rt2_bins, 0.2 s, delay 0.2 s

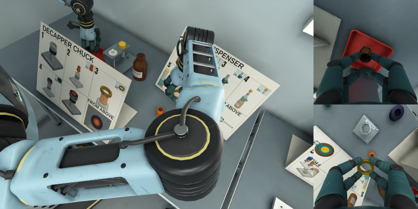R 524 -220 202, 0 0 -100, -83 56 0, 14, tips 19 -15 129, 19 15 129, -19 15 129, -19 -15 129. L 447 265 74, 0 0 -100, 76 65 0, 18, tips 18 16 130, 19 -18 130, -19 -6 126, -19 5 126. Base. Camera 191 -405 695, 42 33 -85, 76 -64 12

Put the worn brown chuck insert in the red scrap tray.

0 128 128 128 128 128 128 255 128 128 128 128 128 128 128 128 128 128 128 128 128 128 122 128 128 128 247 128 128 128 128 128 128 128 128 128 128 128 128 128 128 128
